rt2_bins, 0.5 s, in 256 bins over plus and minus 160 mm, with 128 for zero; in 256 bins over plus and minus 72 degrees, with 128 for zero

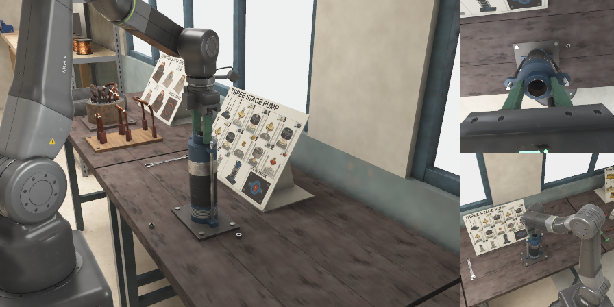R 493 154 246, 0 0 -100, 1 -100 0, 46. Base. Camera 32 -769 606, 47 80 -37, 86 -51 0

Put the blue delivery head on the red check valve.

0 128 128 126 128 128 128 114 128 128 128
